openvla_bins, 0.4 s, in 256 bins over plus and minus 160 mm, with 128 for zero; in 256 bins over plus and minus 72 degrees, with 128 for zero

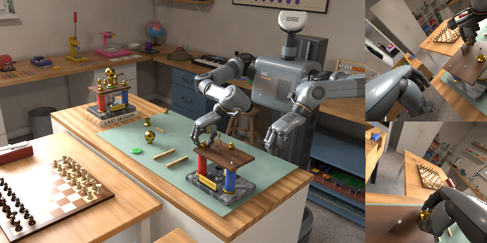R 83 89 1339, -5 93 37, -99 0 -13, 21, tips 16 26 124, 25 65 125, 6 63 124, -14 43 57. L 324 93 1158, -2 91 40, 89 -17 43, 35, tips 17 -21 123, 26 -72 124, 6 -72 124, -13 -40 66. Base. Camera 799, 2 -91 -40

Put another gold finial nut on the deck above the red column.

128 128 128 128 128 128 82 128 125 128 128 131 128 128 133 128 128 126 133 128 128 128 128 128 128 92 128 128 128 128 128 128 128 128 128 128 128 128 128 128 128
